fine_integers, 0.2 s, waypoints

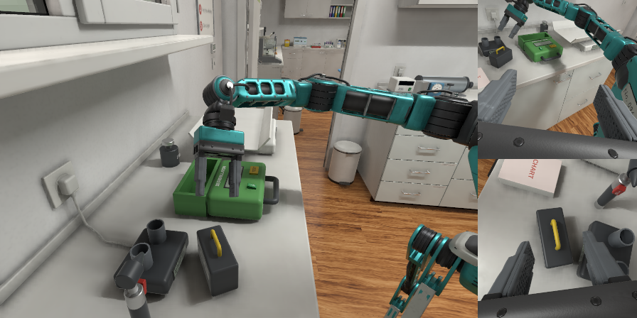R 592 -411 176, 39 50 -78, 92 -31 26, 60. L 268 93 384, 12 -95 -28, -99 -12 -2, 94. Camera 815 -52 468, -54 -70 -46, -80 61 1
59240,-41141,17611,-22140,-17409,-9704,6000,26795,9317,38402,15138,-13627,11547,9400

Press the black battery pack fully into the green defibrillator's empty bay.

61191,-41018,16831,-21997,-17774,-9313,6000,26773,9317,38423,15130,-13629,11538,9400
